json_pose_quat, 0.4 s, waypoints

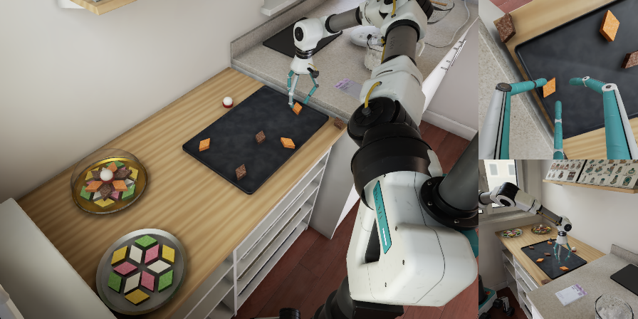R 146 -795 74, 0 1 -100, 100 8 0, 56, tips 0 -34 200, 30 17 200, -30 17 200. Base. Camera 243 302 915, 8 -66 -74, -99 -12 0
{"arm": {"position": [0.146, -0.795, 0.074], "rotation": [0.005, -0.678, -0.735, -0.005], "gripper": 0.056, "thumb": [0.000, -0.034, 0.200], "index": [0.030, 0.017, 0.200], "middle": [-0.030, 0.017, 0.200]}, "base": [0.000, 0.000, 0.000]}

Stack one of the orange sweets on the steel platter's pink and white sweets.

{"arm": {"position": [0.134, -0.824, 0.033], "rotation": [0.004, -0.688, -0.726, -0.001], "thumb": [0.000, -0.035, 0.200], "middle": [-0.030, 0.018, 0.200]}}
